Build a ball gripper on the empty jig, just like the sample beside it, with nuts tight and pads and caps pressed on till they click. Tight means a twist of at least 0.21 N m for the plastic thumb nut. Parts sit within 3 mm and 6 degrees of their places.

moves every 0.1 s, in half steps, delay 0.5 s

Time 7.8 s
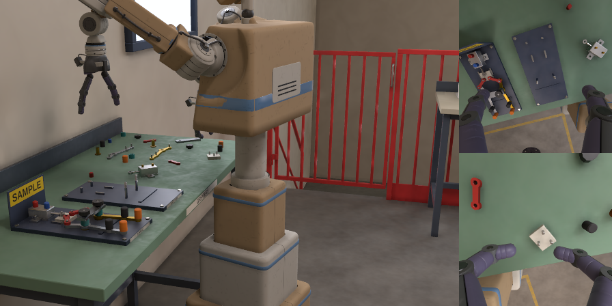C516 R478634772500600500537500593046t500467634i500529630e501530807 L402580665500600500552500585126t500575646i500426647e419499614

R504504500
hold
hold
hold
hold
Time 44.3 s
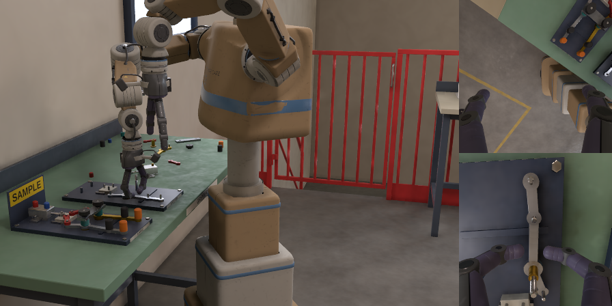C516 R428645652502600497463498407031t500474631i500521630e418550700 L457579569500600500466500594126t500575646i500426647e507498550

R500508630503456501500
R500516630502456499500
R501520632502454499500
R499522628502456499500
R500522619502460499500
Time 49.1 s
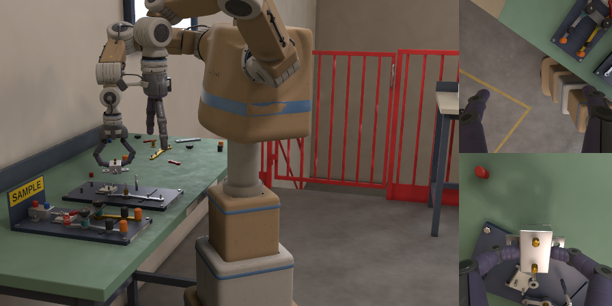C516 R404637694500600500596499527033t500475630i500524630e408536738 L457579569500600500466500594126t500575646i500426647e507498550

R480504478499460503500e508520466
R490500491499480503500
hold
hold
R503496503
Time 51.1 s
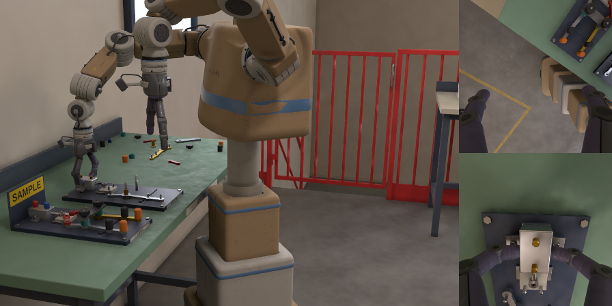C516 R386644675500600499528501596033t500475630i500524630e411543715 L457579569500600500466500594126t500575646i500426647e507498549

R502498504t500502499i500497499
R502496504t500499500i500501500
R502492504t500497500i500503500
R502478504t500495500i500505500
R503462507500502500500t500496500
R506460526500510500500t500498500
R510468550500520500500
R517482586500532500500i500501500
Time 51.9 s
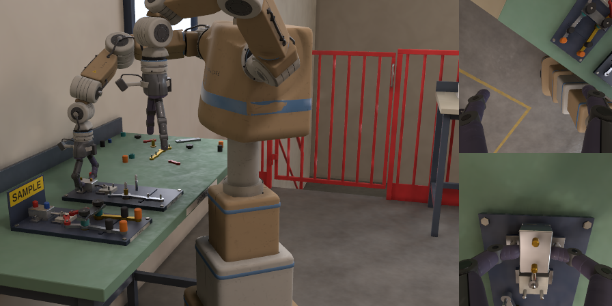C516 R386645675500600499528501596035t500473630i500525630e411544714 L457579569500600500466500594126t500575646i500426647e507498550

R519492613502544499500
R523498631501552497500
R526498639501556497500
R526498639502556499500
R526498639502556499500
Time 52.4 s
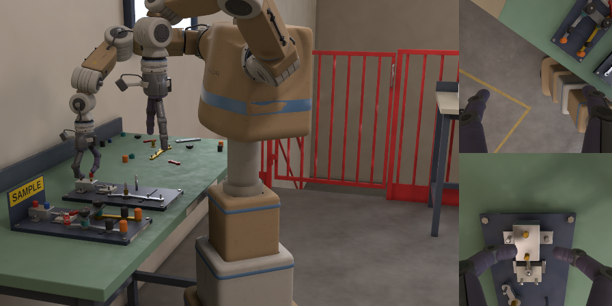C516 R387638681500600499537501593044t500469630i500529630e409538726 L457579569500600500466500594126t500575646i500426647e507498550

R525498637502556499500
R526498639502556499500
R524498635500556500500e565514609
R525498637500556500500e573518608
R525498637501556497500
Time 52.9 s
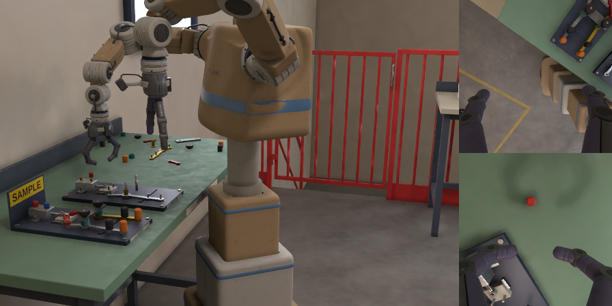C516 R393638714500600500575501566044t500469630i500530630e412538760 L457579569500600500466500594126t500575646i500426647e507498549

R526498639502556499500
R526498639502556499500
R525496637500556500500
R524496635500556500500
R526498634503556501500
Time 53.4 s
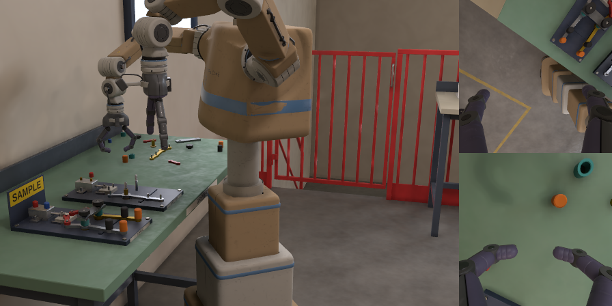C516 R399638749500600499598501522044t500469630i500530630e430541788 L457579570500600500466500594126t500575646i500426647e507498550

R526498634503556501500
R525498633502556499500
R524506635502556499500
R523516631502554499500
R523534627503552501500
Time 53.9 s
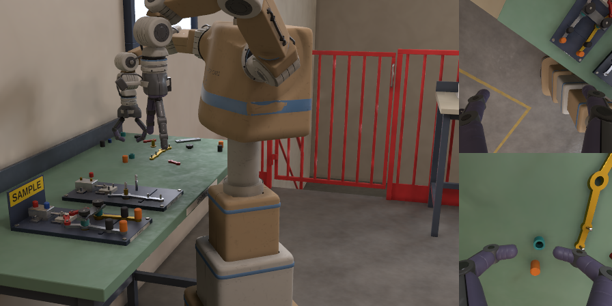C516 R405638785500600499596500472044t500469630i500530630e451544803 L457579570500600500466500594126t500575646i500426647e507498550

R520544615503548501500
R515540587504534500500
R508528555504522500500
R503514523503510501500
R502504506
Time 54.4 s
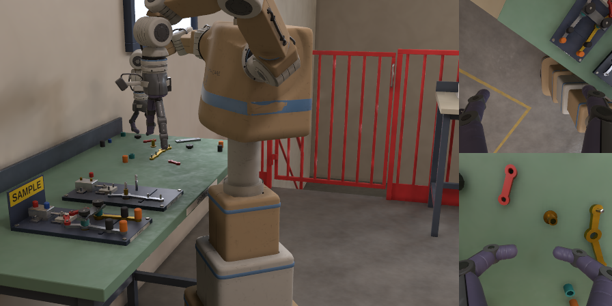C516 R411641819500600498571498430044t500469630i500530630e454545804 L457579570500600500466500594126t500575646i500426647e507498550

hold
hold
R501496497
hold
R500498496t500507500i500495500
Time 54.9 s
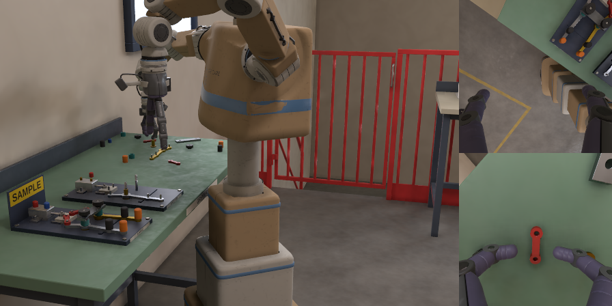C516 R414649836501600499554499416044t500469630i500530630e447548801 L457579570500600500466500594126t500575646i500426647e507498550

R501504493
R500512494i500495500
R500518496t500503500i500495500
R501516497i500495500
R504506498t500497500i500495500
Ri500495500
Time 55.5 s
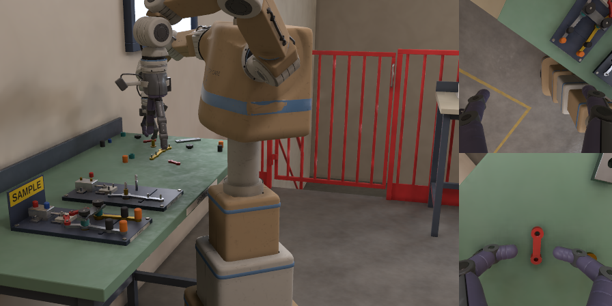C516 R413649836500600500554500416042t500471630i500529630e447548801 L457579570500600500466500594126t500575646i500426647e507498550

Ri500496501
Ri500496501
Ri500496501
Ri500495501
Ri500495500
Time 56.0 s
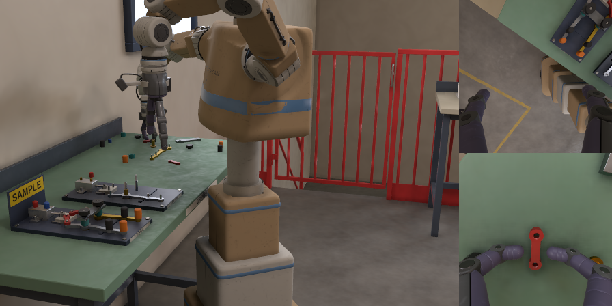C516 R413653835500600500554500416028t500477629i500521630e445550799 L457579570500600500466500594126t500575646i500426647e507498550

Ri500495500
Ri500495500
Ri500496501
Ri500496501
Ri500496501
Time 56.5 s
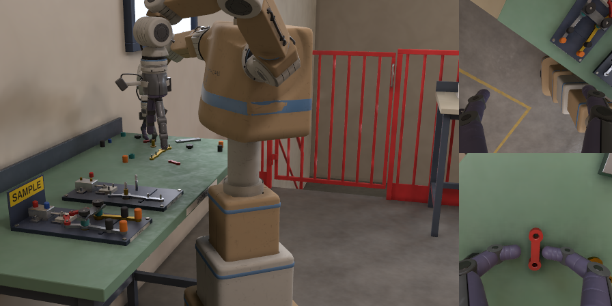C516 R413653835500600500554500416024t500474629i500514630e446550800 L457579570500600500466500594126t500575646i500426647e507498550

Ri500495501
Rt500506500i500498499
Rt500508499i500498498
Ri500498498
Rt500504500
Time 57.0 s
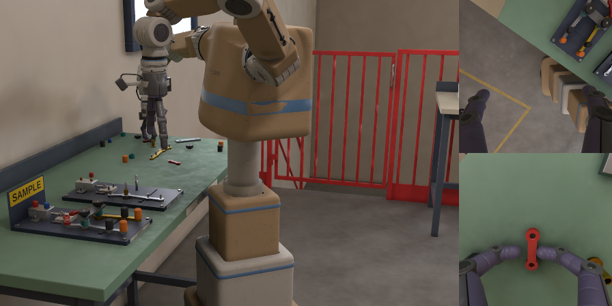C516 R413653835500600500554500416018t500474629i500508630e446550800 L457579570500600500466500594126t500575646i500426647e507498550

Ri500497499
Rt500503500
Ri500496499
R502486495
R502466490
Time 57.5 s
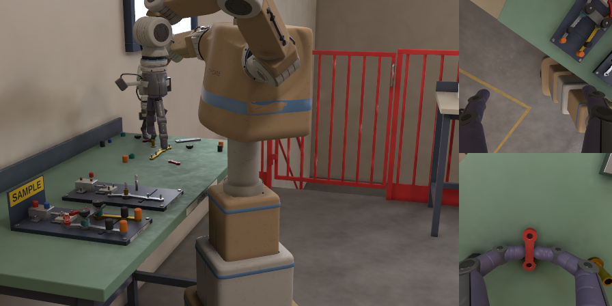C516 R413653835500600500554500416008t500481629i500505629e446550800 L457579570500600500466500594126t500575646i500426647e507498550

R502446469500494500500
R503430440500488500500
R503440410500480500500
R502464386500474500500e542488517
R499486368499470498500
R498496362499470498500
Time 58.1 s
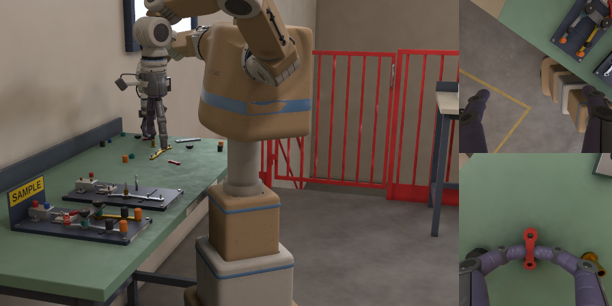C516 R413648833500600500555500416007t500481630i500505630e450547802 L457579570500600500466500594126t500575646i500426647e507498550

R499498364497470499500
R500496366497470499500
R501498363497470499500
R502498365497472499500
R501498363497472499500
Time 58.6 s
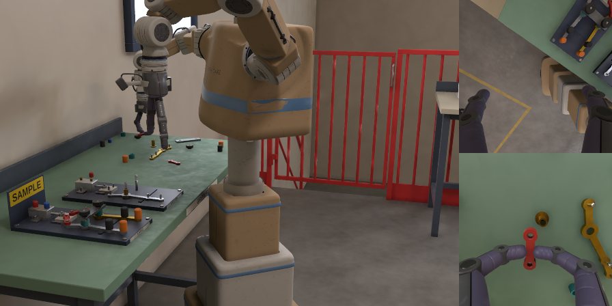C516 R412640808500600501570501428007t500481630i500505630e460544806 L457579570500600500466500594126t500575646i500426647e506497549

R500498366497470499500
R500498366497470499500
R501496363500470500500
R500496366500472500500
R500496366498470501500
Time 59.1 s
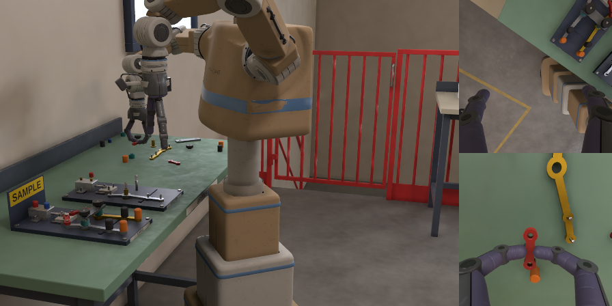C516 R412640774500600501586501449007t500481630i500505630e450543802 L457579570500600500466500594126t500575646i500426647e506497549

R501498363497470499500
R499498368499472498500e429504382
R499498368500472500500
R499496368498470501500
R501496367498470501500
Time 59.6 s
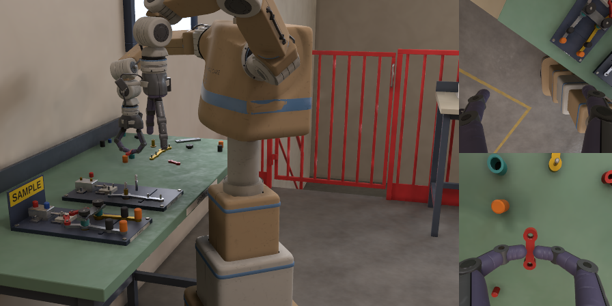C516 R411640736499600501597501476007t500481630i500505630e423546781 L457579570500600500466500594126t500575646i500426647e507497550

R500496366500470500500e479494366
R500498370500472500500e491490365
R498498366498470501500
R499500374498472501500
R501504384498474501500
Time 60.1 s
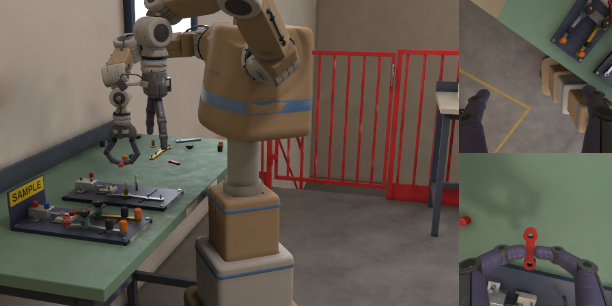C516 R410640702500600500600500501007t500481630i500505630e409547749 L457579569500600500466500594126t500575646i500426647e507498550

R501506409498480501500
R500506439499486503500
R498502470499492503500
R501500491
hold
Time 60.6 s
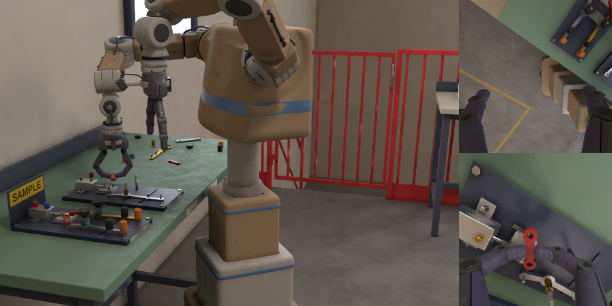C516 R409641669501600501597499526007t500481630i500505630e411547716 L457579569500600500466500594126t500575646i500426647e507498550

R502498504498500501500
hold
hold
R502500506
R501504508499500503500
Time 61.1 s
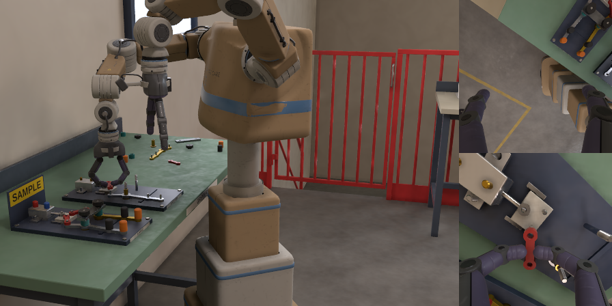C516 R409642660500600501595500533007t500481630i500505630e414548707 L457579569500600500466500594126t500575646i500426647e507498550

R499508509
R500508506
R502510504
R502510504
R502510504
R502508504
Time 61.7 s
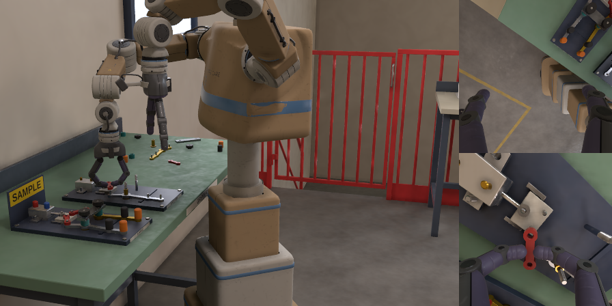C516 R409643660499600500594501533007t500481630i500505630e414548708 L457579569500600500466500594126t500575646i500426647e507498550

R503508501
hold
R502502504
hold
hold
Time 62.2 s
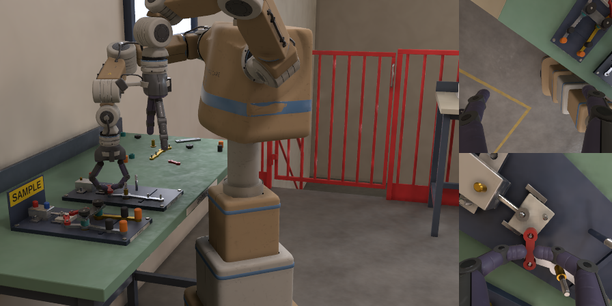C516 R409646661499600500595501533007t500481630i500505630e414550708 L457579569500600500466500594126t500575646i500426647e507498550

R502496504
Rt500501500i500499500
Rt500499500i500501500
R503492501t500497500i500503500
R503470501t500495500i500505500
R502446504t500486500i500522500
R502438504t500489500i500522500
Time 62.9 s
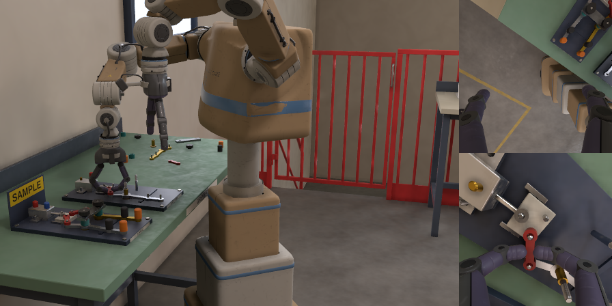C516 R409647661499600500595501533007t500481630i500505630e414551708 L457579569500600500466500594126t500575646i500426647e507498550

R502442504t500496500i500517500e498452501
R503454501e503456497
R501462502e500464496
R503480503
R502490504
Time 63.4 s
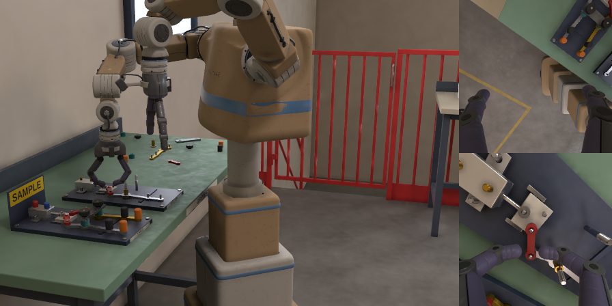C516 R409640661499600500595501533029t500471630i500516631e413548709 L457579569500600500466500594126t500575646i500426647e507498550

hold
hold
hold
hold
R502498504
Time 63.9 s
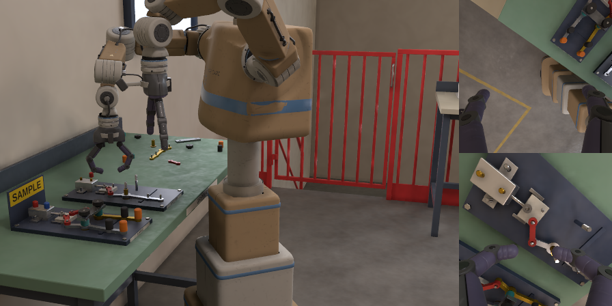C516 R409631661499600500595501533041t500470630i500528631e413539709 L457579569500600500466500594126t500575646i500426647e507498550

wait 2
B498498501
B493493505
B485485512
B477476518
B470468524
B465462528
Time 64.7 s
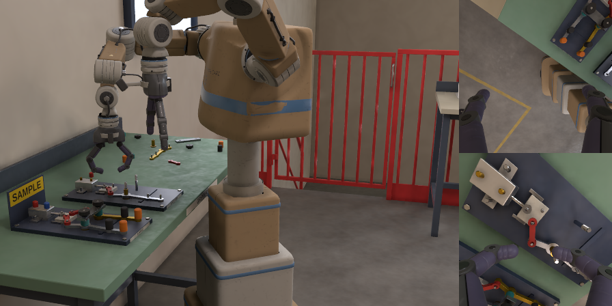C516 R409631661499600500594501533041t500470630i500528631e413539710 L457579569500600500466500594126t500575646i500426647e507498550

R502498504 B460457532
B456453535
B454451536
B455451536
B456451535
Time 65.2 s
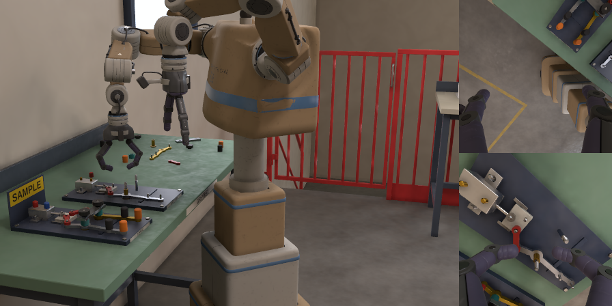C516 R417631671499600500592501539041t500470630i500528631e417538720 L471579583500600500460500592126t500575646i500426647e522497567

B458454534
B462459530
B468466525
B475473520
B483482514
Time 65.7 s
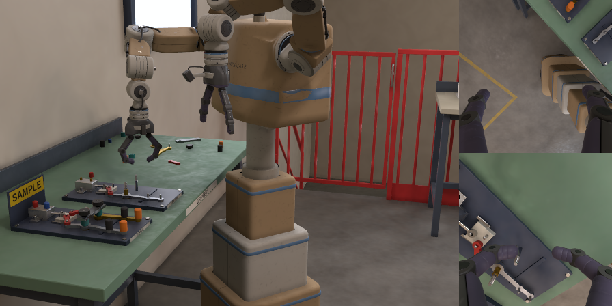C516 R430631690499600500586501550041t500470630i500528631e424539739 L495579609500600500449500586126t500575646i500426647e547498600

B490490508
R502498499500502500500
hold
R503496501
hold
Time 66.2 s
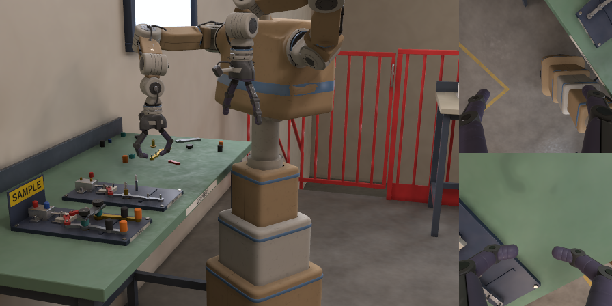C516 R437631704499600499582501557041t500470630i500528631e427539751 L508579629500600500442500581126t500575646i500426647e561498623

hold
hold
hold
hold
R496498517500506500500
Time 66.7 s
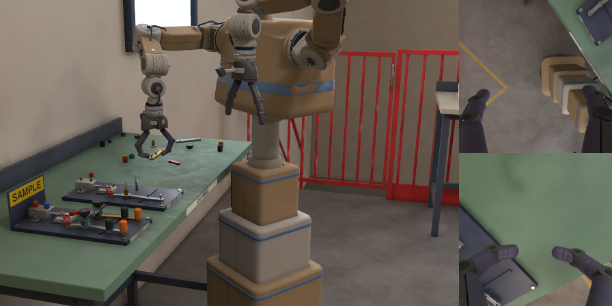C516 R437631704499600500582501557041t500470630i500528631e427539752 L509579629500600500441500581126t500575646i500426647e562498625

R489498535500514500500
R476498567500528500500e465490551
R467498592499540498500e454486578
R461496614499550498500e449492601
R457498626501556497500e456500612
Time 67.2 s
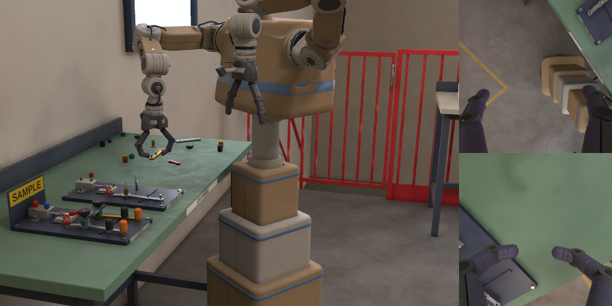C516 R437631704499600499582501557041t500470630i500528631e427539752 L509579629500600500441500581126t500575646i500426647e562498625

R455496630502558499500
R454500628502556499500
R454502628502556499500
R456506629501558497500
R457510626502556499500
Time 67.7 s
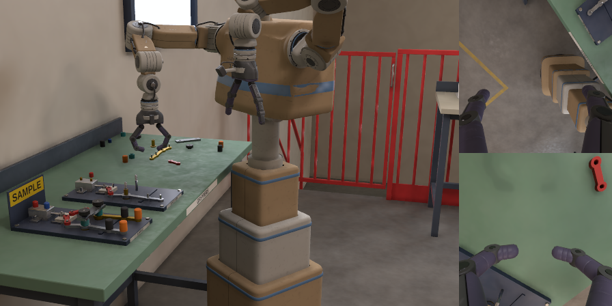C516 R428631728499600499597501523041t500470630i500528631e416537774 L509579630500600500441500581126t500575646i500426647e562498625

R457512624500556500500
R456514627500556500500e528508618
R457514624500556500500
R457514624503556501500
R457516624503556501500
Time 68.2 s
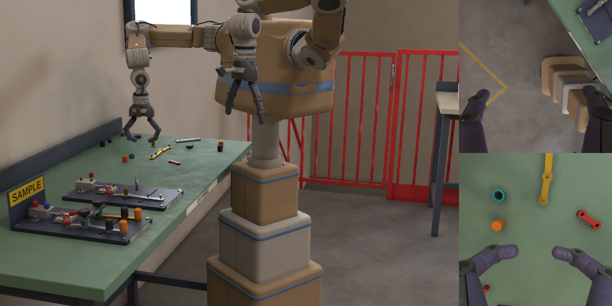C516 R417632760500600500596500473041t500470630i500528631e413539808 L509579630500600500441500581126t500575646i500426647e562498625

R456514627501558502500
R456514627500558500500
R457514624500556500500
R459514624503556501500
R458514622503556501500
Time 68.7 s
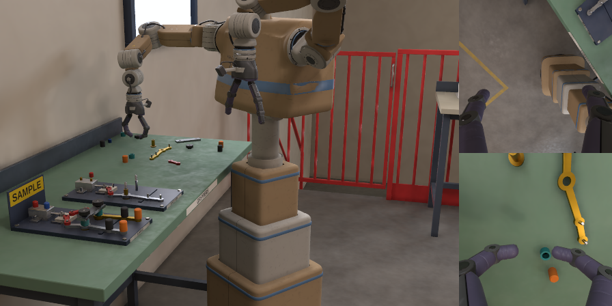C516 R406636789500600500575500434041t500470630i500528631e421541831 L509579630500600500441500581126t500575646i500426647e562497624

R457514624503556501500
R457514624501556502500
R456512623502556504500
R461512614504552509500
R465512602504546514500
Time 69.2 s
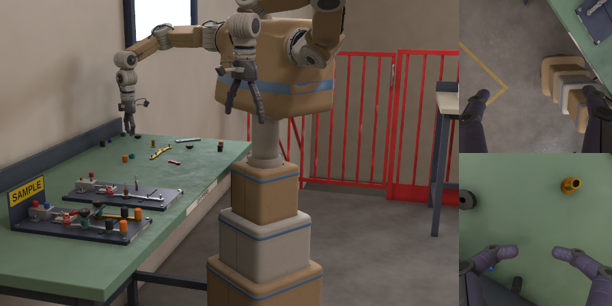C516 R394641824501600499529499404041t500470630i500528631e433544848 L509579630500600500441500581126t500575646i500426647e562497625

R475510575504534514500
R483506546502522510500
R492500518502512506500
hold
hold
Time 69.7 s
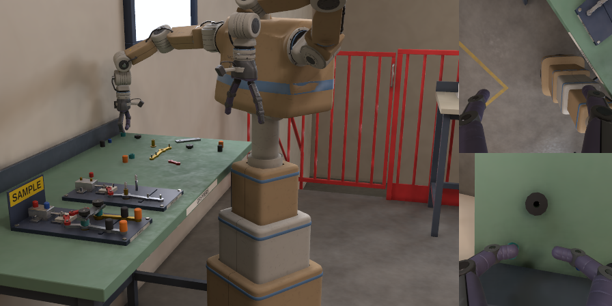C516 R384645852498600500486500401041t500470630i500528631e432546847 L508579630500600500441500581126t500575646i500426647e562498624

hold
hold
hold
R503496497
R505496496
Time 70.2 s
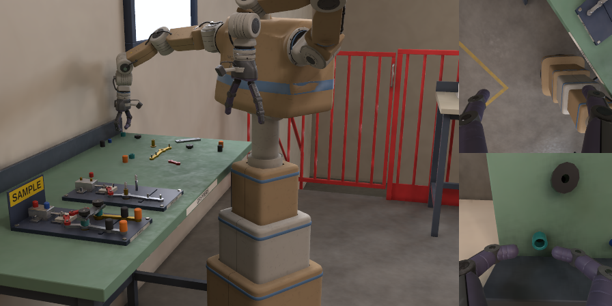C516 R380647861493600502472500404041t500470630i500528631e432548846 L509579630500600500441500581126t500575646i500426647e562498624

R505496496
hold
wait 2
R502502495t500508500i500495500
R503510492
R504520494t500506500i500495500
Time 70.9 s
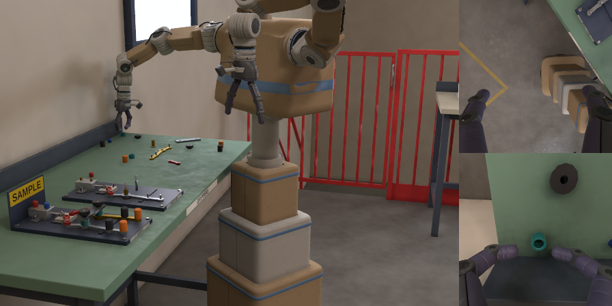C516 R380647861493600502472500404041t500470630i500528631e432547846 L509579630500600500441500581126t500575646i500426647e562498625

R505526496t500502500i500495500
R504518498t500501500i500495500
Rt500501500i500495500
Rt500502500i500495500
R504496500t500503500i500495500
Rt500504500i500495500
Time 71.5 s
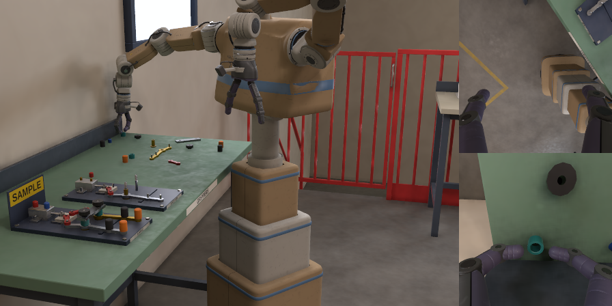C516 R381650859493600502472500404029t500478630i500524631e431549844 L509579630500600500441500581126t500575646i500426647e562498625

Rt500504500i500495500
Rt500500499i500498499
Ri500497498
hold
Rt500503499i500496498
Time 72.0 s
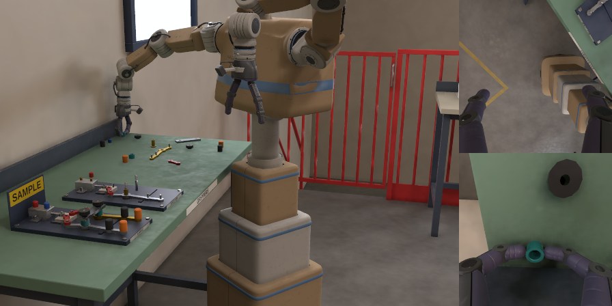C516 R381652859493600502472500404020t500480630i500517631e431550844 L509579630500600500441500581126t500575646i500426647e562498624

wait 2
R506476498
R516456496499500498500
R537438489496500491500
R557436485496500484500
R556454483
